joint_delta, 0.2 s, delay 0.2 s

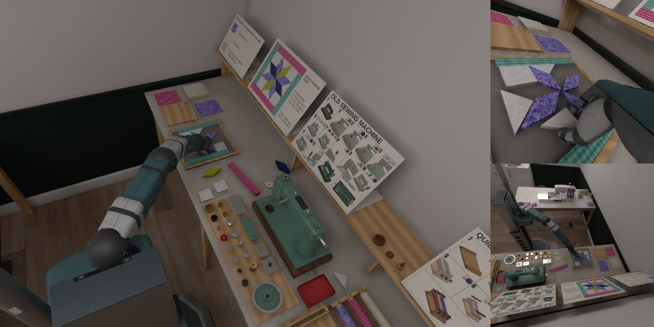R joints 41 84 45 12 25, 664 -483 23, 23 13 -96, 50 -87 0, 17, tips 14 25 124, 15 70 125, 7 44 68. Torso joints 687. Base. Camera -437 -117 1247, 57 -33 -75, -43 -90 7

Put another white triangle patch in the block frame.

R499509472531440485t501503500i500496499m500500501 B500500500
